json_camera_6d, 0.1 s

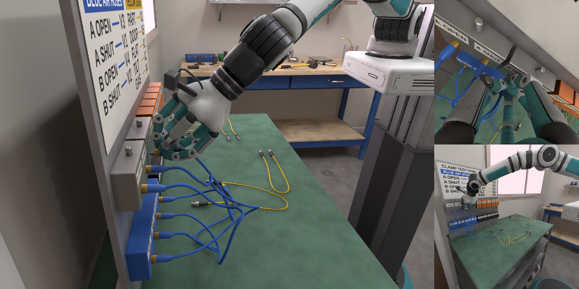R -97 5 520, -70 66 27, 15 -24 96, 2, tips 0 -7 142, 9 -2 143, 4 6 143, -4 13 145, -12 -8 144. Base. Camera 520, 1 -90 -45
{"arm": {"position": [-0.097, 0.005, 0.520], "rotation": [-0.702, -0.709, -0.068, 0.148, -0.239, 0.960], "gripper": 0.002, "thumb": [0.000, -0.007, 0.142], "index": [0.009, -0.002, 0.143], "middle": [0.004, 0.006, 0.143], "ring": [-0.004, 0.013, 0.145], "little": [-0.012, -0.008, 0.144]}, "base": [0.000, 0.000, 0.000]}

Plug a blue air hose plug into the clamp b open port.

{"arm": {"position": [-0.099, 0.005, 0.519], "rotation": [-0.703, -0.708, -0.068, 0.146, -0.237, 0.960], "gripper": 0.017, "thumb": [0.000, 0.010, 0.131], "index": [-0.017, 0.005, 0.121], "middle": [-0.011, -0.016, 0.121], "ring": [0.011, -0.019, 0.117], "little": [0.012, 0.013, 0.123]}, "base": [0.000, 0.000, 0.000]}
